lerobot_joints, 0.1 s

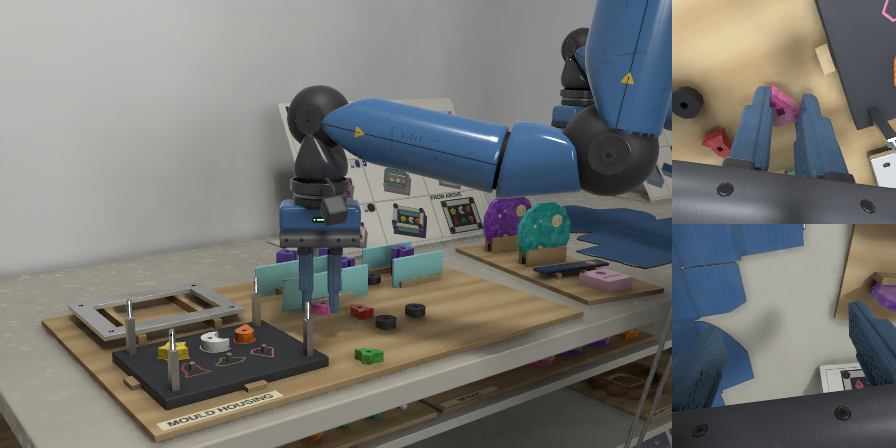R joints 8 11 103 0 -114 -8, 485 -272 141, 0 0 -100, 0 100 0, 94. L joints 33 1 100 1 -101 -71, 384 407 54, 0 -1 -100, 62 78 -1, 22. Torso joints 793. Base. Camera -318 960 345, 76 -62 -21, -63 -77 1
{"right_j1.pos": 7.9, "right_j2.pos": 10.8, "right_j3.pos": 103.5, "right_j4.pos": 0.0, "right_j5.pos": -114.3, "right_j6.pos": -7.9, "right_grip.pos": 100, "left_j1.pos": 32.6, "left_j2.pos": 0.6, "left_j3.pos": 100.1, "left_j4.pos": 0.6, "left_j5.pos": -100.9, "left_j6.pos": -71.0, "left_grip.pos": 23, "t1.pos": 793.0, "forward.pos": 0.0, "left.pos": 0.0, "turn_left.pos": 0.0}

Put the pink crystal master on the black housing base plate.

{"right_j1.pos": 7.8, "right_j2.pos": 10.8, "right_j3.pos": 103.5, "right_j4.pos": 0.0, "right_j5.pos": -114.3, "right_j6.pos": -7.9, "right_grip.pos": 100, "left_j1.pos": 41.0, "left_j2.pos": 4.1, "left_j3.pos": 96.1, "left_j4.pos": 0.0, "left_j5.pos": -100.0, "left_j6.pos": -77.9, "left_grip.pos": 0, "t1.pos": 793.0, "forward.pos": 0.0, "left.pos": -0.1, "turn_left.pos": 0.0}
